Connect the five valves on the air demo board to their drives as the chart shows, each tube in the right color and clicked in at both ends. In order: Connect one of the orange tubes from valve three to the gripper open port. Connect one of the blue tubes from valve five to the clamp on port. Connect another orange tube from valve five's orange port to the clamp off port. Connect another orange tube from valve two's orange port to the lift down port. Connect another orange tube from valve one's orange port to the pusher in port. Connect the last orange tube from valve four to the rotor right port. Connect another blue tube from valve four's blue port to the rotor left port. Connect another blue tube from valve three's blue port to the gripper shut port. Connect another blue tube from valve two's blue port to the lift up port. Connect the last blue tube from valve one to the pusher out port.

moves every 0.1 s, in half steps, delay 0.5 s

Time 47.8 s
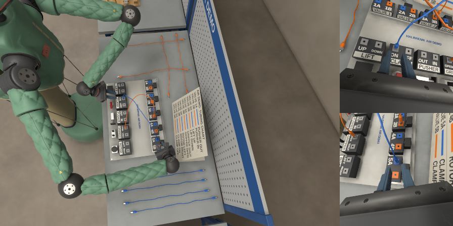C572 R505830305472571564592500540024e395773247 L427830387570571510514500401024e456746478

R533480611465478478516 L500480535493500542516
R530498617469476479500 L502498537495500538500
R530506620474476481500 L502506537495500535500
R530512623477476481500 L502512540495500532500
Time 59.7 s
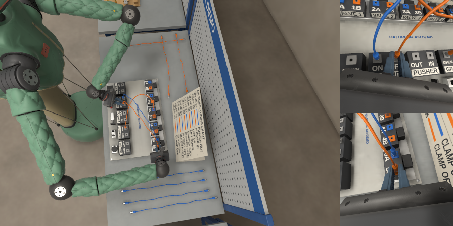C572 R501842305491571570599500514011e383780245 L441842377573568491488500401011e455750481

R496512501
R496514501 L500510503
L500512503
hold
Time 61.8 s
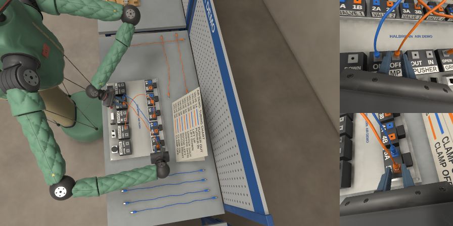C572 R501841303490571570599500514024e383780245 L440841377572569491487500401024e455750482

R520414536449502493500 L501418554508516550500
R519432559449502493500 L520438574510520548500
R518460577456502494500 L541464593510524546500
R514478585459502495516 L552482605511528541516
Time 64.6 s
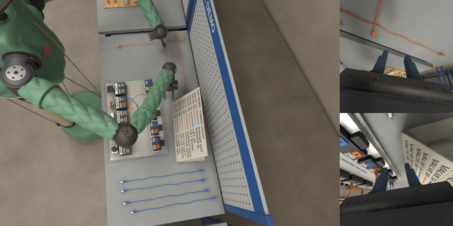C572 R518830385502583445600500504040e460751306 L492829507478585549407498463040e429720563

R497536503e502530537 L504532504e509560486
R497520500e501528527 L501520499
R499508499500500500500 L499508496501502499500
hold
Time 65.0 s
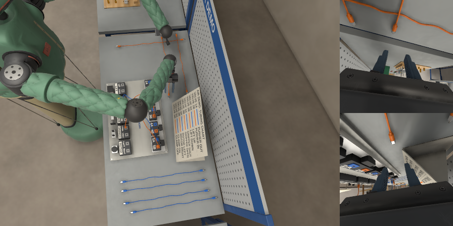C572 R519838399501573431600501503040e470741333 L503837526484575565402497479040e433722559

hold
hold
hold
hold
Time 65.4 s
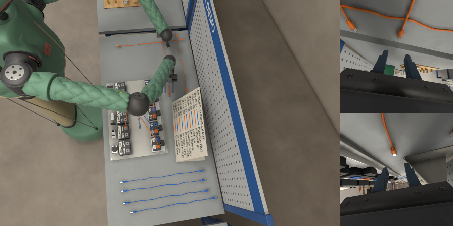C572 R519846401502569428600500503040e471745340 L506844529487571569401498484040e433730559

R497498497 L499496496
R497500494 L500496494
hold
R499498496 L499496496
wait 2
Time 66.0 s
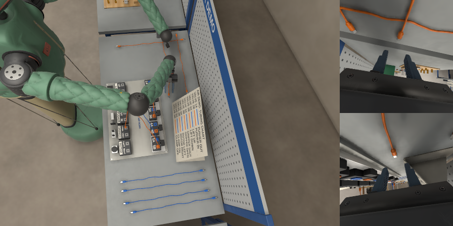C572 R519847402502569428600500503040e471746340 L505845529488571570401498485040e433730558

R499504499503502500481 L496506498501500499481
R500514497 L496518498
R499528496503502500500 L497532497
R499534496 L499540496
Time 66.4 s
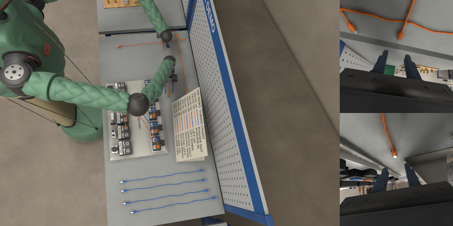C572 R519847401502569428600500503040e471746340 L506845528488571570401498485040e434730558

R499534496 L497542497
R499528499501500499500 L496534498501502499500
R497518500 L497520500
R496510498 L496514498500500497500
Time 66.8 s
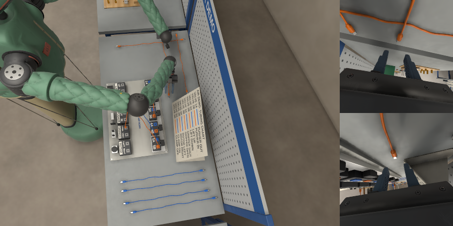C572 R519848401501570429600500502026e470747340 L505847528488570570401499485028e434732557

R497502497
hold
hold
R499498499500500500479 L499496499500500500479
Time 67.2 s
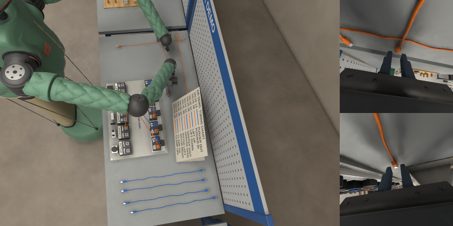C572 R520856401501571429600500501021e470752341 L505856528489570571401499485021e435738555

hold
hold
hold
hold
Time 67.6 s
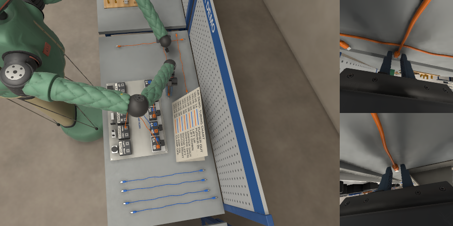C572 R520857400501571429600500501021e470753341 L505857528489570570401500485021e435739555

hold
hold
hold
hold
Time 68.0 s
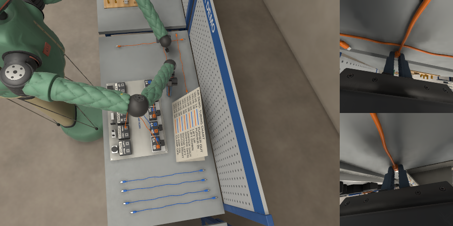C572 R520857401501571429600500501011e470753341 L505857528489570570401500485011e435739555

hold
L497496500
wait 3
R499486499 L499486499
R497470497e503490509 L497470497
R497448497506496500500e503474492 L495448491494502500500
R494432497511494500500e501462472 L486430483489502500500e490466515
R492422491523488501500e496458446 L472422458480504497500e481460529
R488422487531484504500 L457422431470504495500e473466539
R488430484535480505500 L443430408465506495500
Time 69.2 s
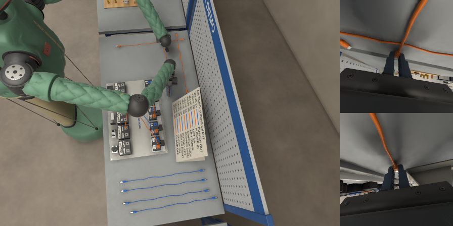C572 R520856401501571429600500501011e470752341 L505856528489570570401500485011e435739555

R485440484537480507500 L437440398463506496500
R485450484537478507500e487496452 L434450392462506497500e479494525
R485452484538478508500 L434456389463506499500
R485454484538478511500 L434458389463506499500
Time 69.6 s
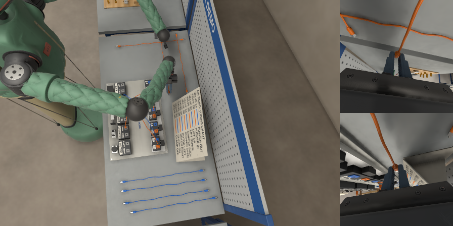C572 R519843400505578438600499508011e470743332 L502843523492577563401500487011e431730561

R484456483536480512500e480506456 L431458389463506499500e487510515
R483456485534480512500e465504434 L431458386462506497500e490512510
R482456484536480512500e462508434 L431460386460506499500e493516507
R482456484536480515500 L428460386462506500500e496520507
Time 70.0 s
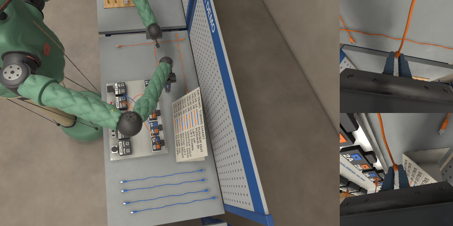C572 R516831397509591460597500523011e464736312 L489831502497591541400501492011e423724571

R482458487535478517500 L427460385462506500500e500524503
R482460487533478518500 L429462383462506500500e504528499
R482462487532478519500 L430466385460506502500e506536495
R483462488531480521500 L430464385460506502500e509534492
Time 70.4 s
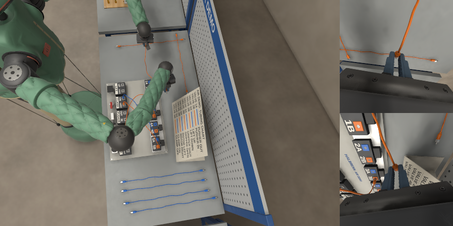C572 R513822394506599485593500537011e456733295 L475822480500599517400501496011e420724575

R483462488531480521500 L429464383460508502500
R479466487530478524500 L426468380459508500500
R479468487530478524500 L427472382460506502500
R481476488530478526500 L426480383459506503500e519562474
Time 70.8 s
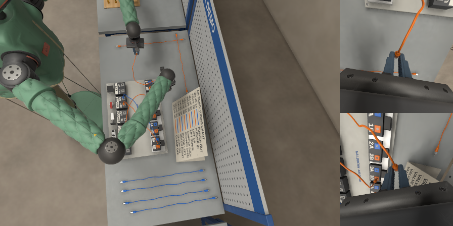C572 R509814391494599510586500551011e447734281 L461814457500600491400501500011e418727576

R479490489529478528500 L429492383459508503500e522570465
R480518491526478528500 L431522389459508503500e518590464
R482550492522480526500 L439554403462506503500
R483578494516484520500e516558532 L462580434470504503500
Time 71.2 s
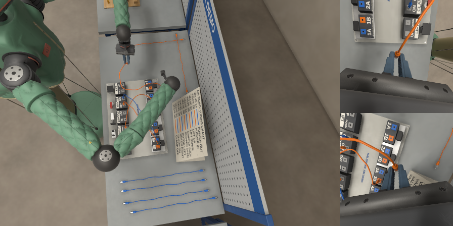C572 R506807388477593529577500563011e441738274 L446808433499594465400500505011e421733574

R477592496511488514500e510558529 L481596460480502502500
R469590496505494509500e505550520 L505594482487502501500
R463576496504496504500e498542510 L521580496492500500500
R459554495 L531560504
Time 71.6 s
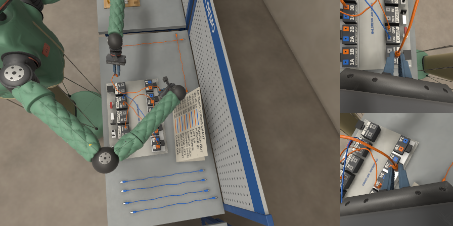C572 R502810385453578541565500576011e440746274 L431811408494579439401500510011e425752566

R459538495 L534542507
R466520496 L530522505
R475514499 L521514505
R487504501
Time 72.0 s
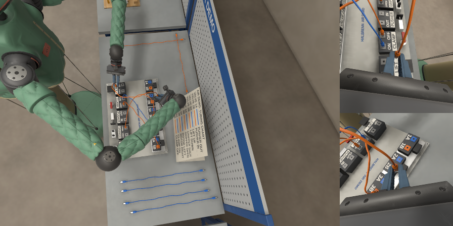C572 R498826384444571543561500579011e440754276 L431827402491572431401500512011e423765564

hold
hold
hold
hold
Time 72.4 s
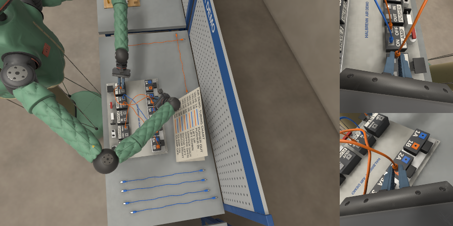C572 R491834383444571543560499580011e436758273 L437835403492571430401500512011e422769563

R497494503
R496494504 L497498503
hold
hold
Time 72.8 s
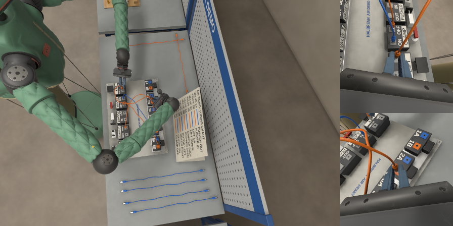C572 R490835383444571543560499580011e436758273 L438835403492571430401500511011e422770563

L496498501
hold
hold
R499504501500500503500 L496502501
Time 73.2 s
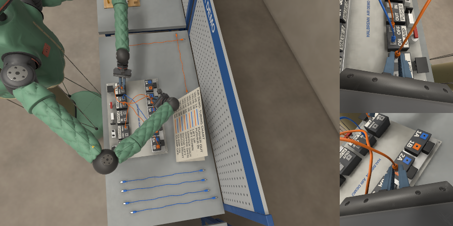C572 R490834384444571543560499580011e436758273 L438835404492571430401500512011e422770563

R500516503501500504500 L496512501
R498526504501500504500 L496522501501500499500
R497530503 L497528503
R496526501 L497524503
R497516500500500500500 L497518503
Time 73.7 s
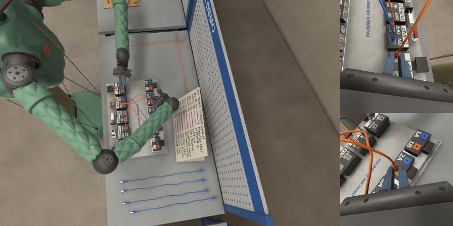C572 R490834384444571543560499580011e436758273 L438836404492571430401500511011e422770563

R499510501 L496514501
R497510503 L497514500
R497510503 L497512500
R497512503 L497512500
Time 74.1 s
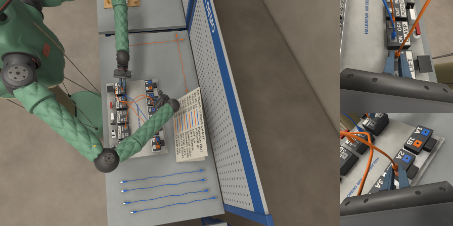C572 R490840384442569544560500580011e437761275 L438841404492572431401500512011e421772563

R497512503 L497514500
R497514503 L497516500
hold
R496512504 L496510501
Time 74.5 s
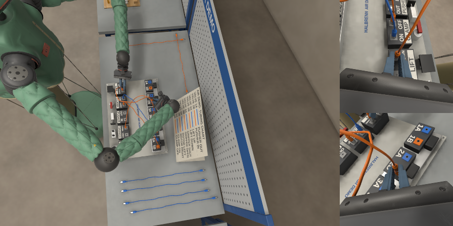C572 R490842384442568544560500580011e437763275 L438842404492571430401501511011e420774563

R497508503 L496512501
R496512504 L496514501
hold
hold
